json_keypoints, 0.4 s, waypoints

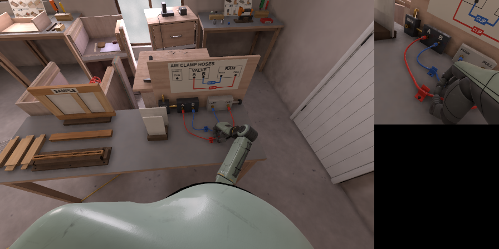R 611 108 807, -12 18 -98, 74 68 4, 0, tips 23 45 130, 26 63 132, 8 54 76, -14 52 67. Base. Head 28 53. Camera 95 35 1601, 53 28 -80, 47 -88 0
{"arm": {"points": [625.4, 86.1, 924.0, 603.7, 100.9, 806.5, 618.4, 114.5, 807.2], "thumb": [22.9, 45.3, 129.7], "index": [26.1, 62.8, 131.6], "middle": [8.3, 53.8, 75.7], "ring": [-13.9, 51.6, 67.1]}, "base": [0.0, 0.0, 0.000], "head": [0.495, 0.930]}

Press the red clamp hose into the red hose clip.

{"arm": {"points": [623.4, 86.1, 916.2, 601.8, 99.9, 798.5, 616.8, 113.6, 799.2], "thumb": [23.3, 53.4, 125.6], "index": [26.9, 54.8, 126.6], "middle": [8.3, 53.9, 75.6], "ring": [-13.9, 50.6, 67.8]}, "base": [0.2, 0.0, 0.001]}
